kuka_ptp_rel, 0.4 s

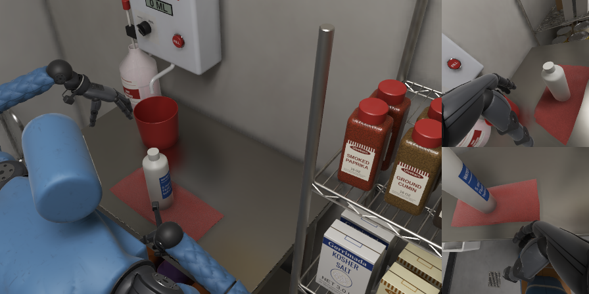R joints 40 24 -74 131 -144 82 -52, 261 69 976, -36 74 -57, 73 -16 -66, 56, tips 17 11 124, 27 83 125, 6 83 125, -16 83 121. L joints 95 85 -74 118 96 -69 5, 430 367 1199, 0 -1 -100, -87 50 -1, 96, tips 17 13 122, 29 -106 123, 6 -107 125, -18 -107 121. Torso joints 453. Camera -200 -662 2116, 55 49 -68, 64 -77 -4

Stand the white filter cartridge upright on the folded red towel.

R: GRIP(56.1)
L: PTP_REL {A1 -0.08, A2 0.21, A3 0.02, A4 -0.28, A5 0.21, A6 0.03, A7 -0.53}
